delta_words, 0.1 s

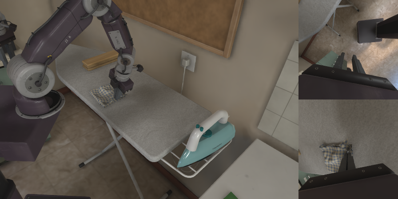R -139 658 860, -23 94 25, 64 34 -69, 2. L -629 533 937, 1 100 0, -36 0 -93, 30. Camera 1554, 1 62 79, 100 -2 0

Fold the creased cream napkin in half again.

R right 5 down 3 away 4 tipaway 0 open 1 L right 0
